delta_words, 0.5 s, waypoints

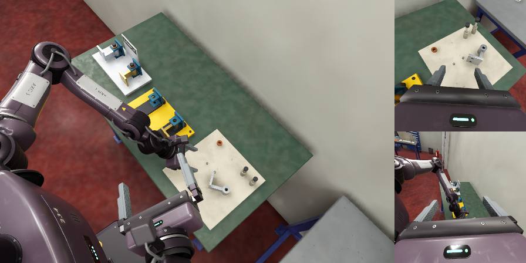R -61 467 135, -27 36 89, 87 -30 39, 110. L 24 929 332, 67 74 0, 0 0 -100, 71. Camera 1929, 4 90 43, 100 -4 0

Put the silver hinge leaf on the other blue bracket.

R right 0 tipaway 0 L right 48 down 15 near 46 cw 15
